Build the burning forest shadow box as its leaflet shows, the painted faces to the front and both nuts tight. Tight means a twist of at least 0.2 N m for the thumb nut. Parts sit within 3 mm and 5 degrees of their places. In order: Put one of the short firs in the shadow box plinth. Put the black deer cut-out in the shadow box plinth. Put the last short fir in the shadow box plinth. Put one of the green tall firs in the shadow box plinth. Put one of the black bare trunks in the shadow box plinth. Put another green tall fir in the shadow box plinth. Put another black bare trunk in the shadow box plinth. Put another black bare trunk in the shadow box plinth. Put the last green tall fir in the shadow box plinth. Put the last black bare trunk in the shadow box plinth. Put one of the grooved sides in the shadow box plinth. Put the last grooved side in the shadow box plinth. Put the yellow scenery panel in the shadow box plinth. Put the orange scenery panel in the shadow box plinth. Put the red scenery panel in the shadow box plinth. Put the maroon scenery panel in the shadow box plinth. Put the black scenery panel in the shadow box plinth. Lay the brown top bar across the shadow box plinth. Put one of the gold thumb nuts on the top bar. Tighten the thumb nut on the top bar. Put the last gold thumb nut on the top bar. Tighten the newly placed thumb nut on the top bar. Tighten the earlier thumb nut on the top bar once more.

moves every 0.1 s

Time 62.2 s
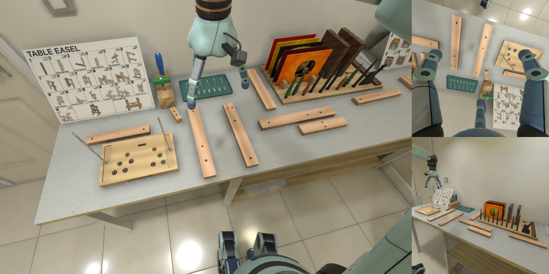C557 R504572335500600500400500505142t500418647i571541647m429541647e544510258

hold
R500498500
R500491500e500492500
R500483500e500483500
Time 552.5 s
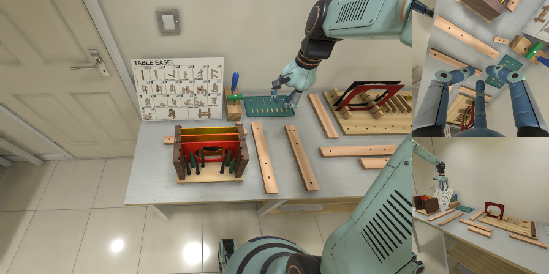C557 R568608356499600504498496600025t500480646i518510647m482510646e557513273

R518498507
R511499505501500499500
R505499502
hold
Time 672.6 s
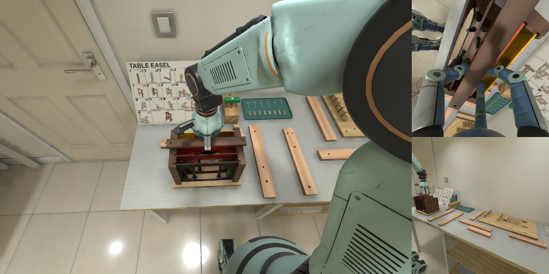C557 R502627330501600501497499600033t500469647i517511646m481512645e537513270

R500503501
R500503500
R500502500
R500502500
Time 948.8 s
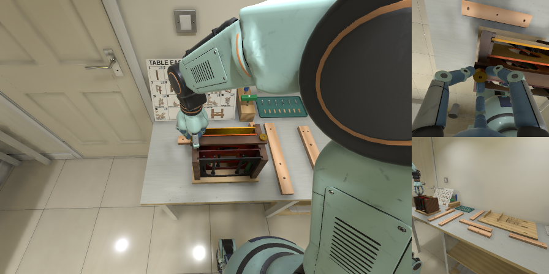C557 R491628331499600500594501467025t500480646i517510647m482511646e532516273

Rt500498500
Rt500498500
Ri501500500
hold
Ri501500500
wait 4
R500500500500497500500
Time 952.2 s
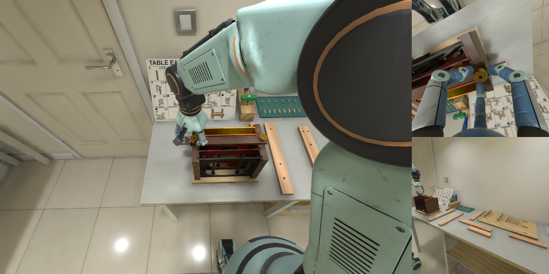C557 R491628332501600500433501574030t500477646i520511647m480512646e532516273

R499500500500470500500
R500500500500469500500
R501500500500472500500
R500500500500484500500
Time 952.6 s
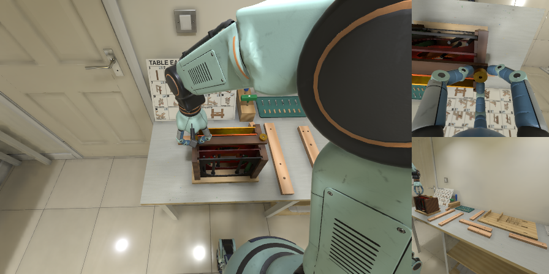C557 R491628332501600501407501537030t500477646i520511647m480512646e532516273

R500500500500495500500
hold
hold
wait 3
Rt500504500i496498500m504498500
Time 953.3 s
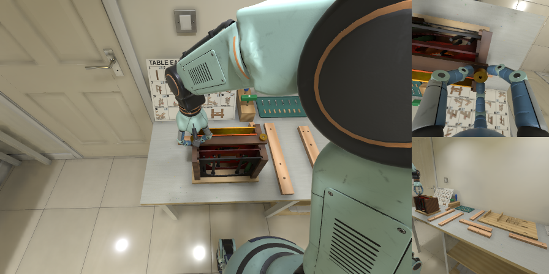C557 R491628332501600501406501533030t500477646i520511647m480512646e532516273

hold
Rt500504500i496498500m504498500
Rt500504500i499500500m500499500
Rt500504500m499500500
Rt500502499i495497498m504497498
Rt500505497i491494496m509495496
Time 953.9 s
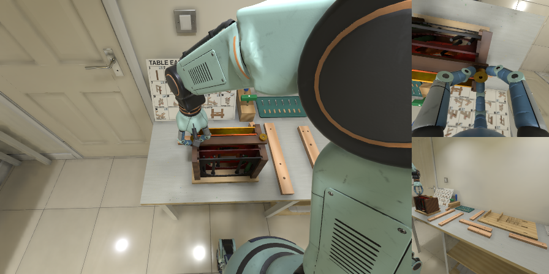C557 R491628332501600501406501533023t500482647i517510647m483510647e532516273

R499500501t500505497i490494496m510494496
hold
R500500500
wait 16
R500500500500504500500
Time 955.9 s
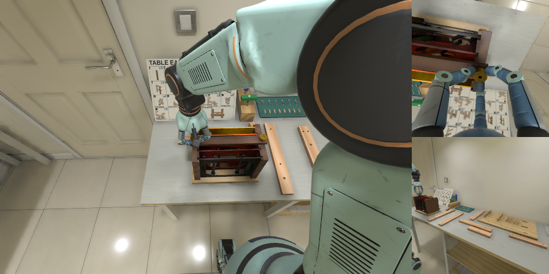C557 R491628332501600501406501533021t500481646i516509647m484509646e532516273

R500500500500518500500
R500500500500532500500
R500500500500539500500
R500500500500540500500
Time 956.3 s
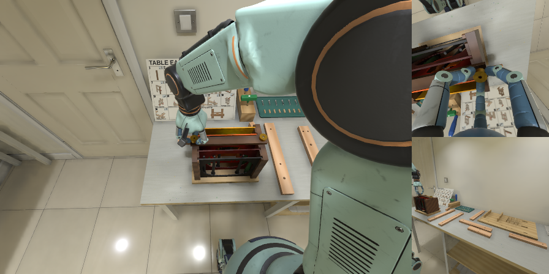C557 R491628332501600500432501573021t500481646i516509647m484510646e532516273

R500500500500540500500
R500500500500540500500
R500500500500540500500
R500500500500539500500
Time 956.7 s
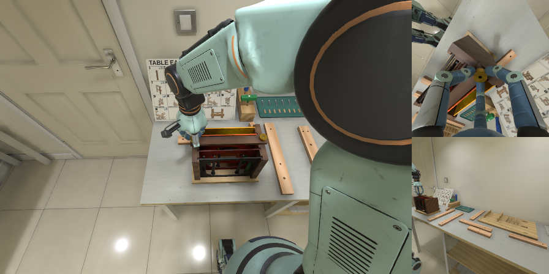C557 R491628332501600499485501599021t500481646i516509647m484510646e532516274

R500500500500539500500
R500500500500539500500
R500500500500540500500
R500500500500540500500
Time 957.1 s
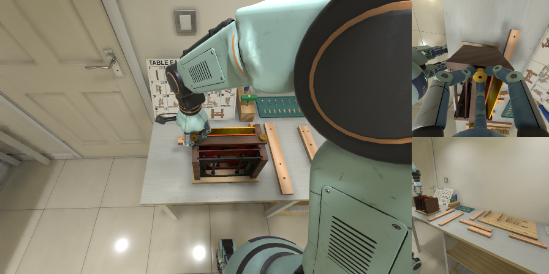C557 R491628332501600499544501590021t500481646i516509647m484510646e532516274

R500500500501539500500
R500500500501540500500
R500500500500539501500
R500500500500539501500
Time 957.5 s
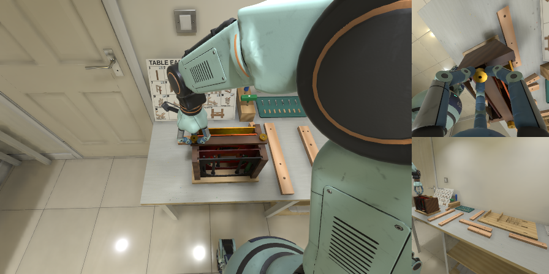C557 R491628332499600499586501551021t500481646i516509647m484510646e532516274

R500500500500540500500
R500500500500540500500i491497496m507494496
R500500500500540500500
R500500500500540500500
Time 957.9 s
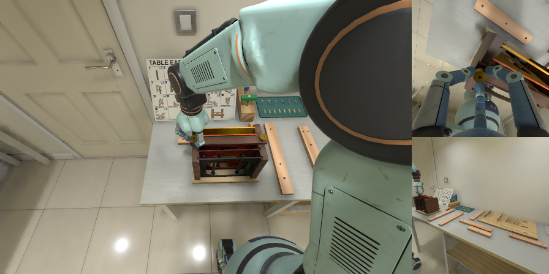C557 R491628331499600499600501493021t500481646i516509647m483509646e532516273

R500500500500536500500
R500500500500522500500
hold
R500500500500501500500
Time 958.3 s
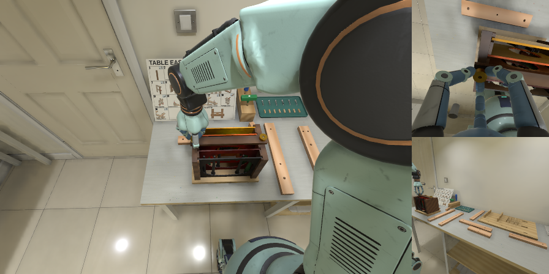C557 R491628331499600500594501467021t500481646i516509647m483509646e532516273

hold
Rt500504498i495497497m506497497
Rt500501499i498499499m502499499
Rt500499500i501501500m499501500
Rt500497500i503502500m497502500
Rt500497500
Rm498501500
Ri502501500
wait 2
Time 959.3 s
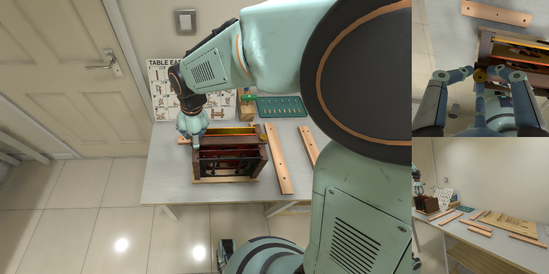C557 R491628331499600500594501467030t500477646i520512647m480512646e532516273

Rm500501500
hold
Rt500499500
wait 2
R500500500500497500500
R500500500500486500500
R500500500500475500500
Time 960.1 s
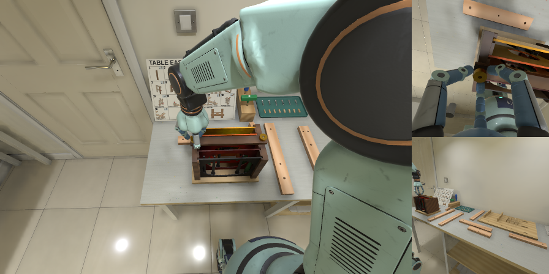C557 R491628331499600500597501476031t500476646i520512647m480512646e532516273

R500500500500470500500
R500500500500469500500
R499500500500469500500
R499500500500470500500
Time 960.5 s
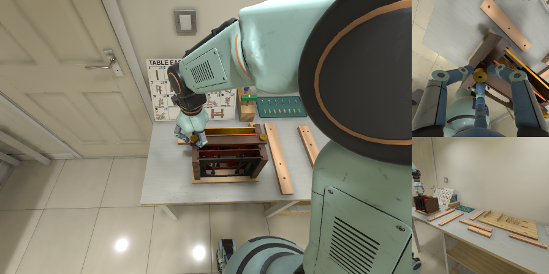C557 R491628331499600499599501516031t500476646i520512647m480512646e532516273

R500500500500470500500
R500500500500469500500
R500500500500470500500
R500500500500470500500
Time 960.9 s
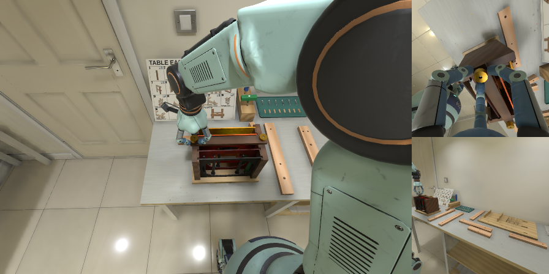C557 R491628331500600499578501563031t500476646i520512647m480512646e532516273

R501500501500469500500
R501500501500469500500
R500500500500469500500
R499500500500469500500
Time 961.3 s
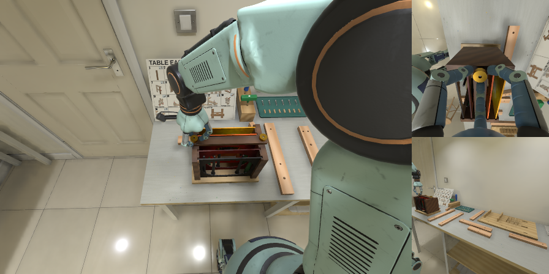C557 R491628332500600499541501591031t500476646i520512647m480512646e532516274

R499500500500470500500
R500500500500469500500
R501500499500469500500
R500500499500470500500
